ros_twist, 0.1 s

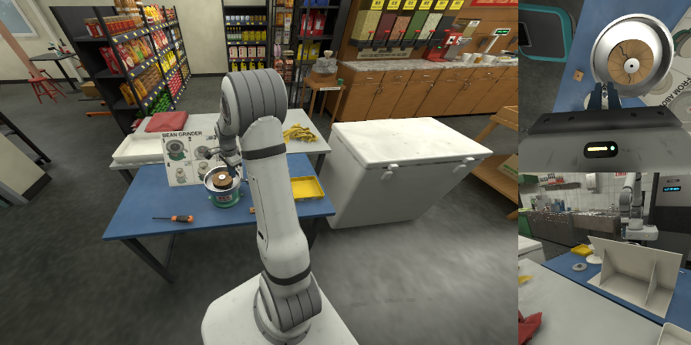R 568 -62 1000, 0 0 -100, 98 17 0, 10. Camera -3 110 1558, 64 -35 -68, -48 -88 0

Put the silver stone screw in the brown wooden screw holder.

twist: {linear: {x: -0.162, y: -0.099, z: -0.012}, angular: {x: 0.00, y: 0.00, z: 0.00}}
gripper: {position: 0.008}
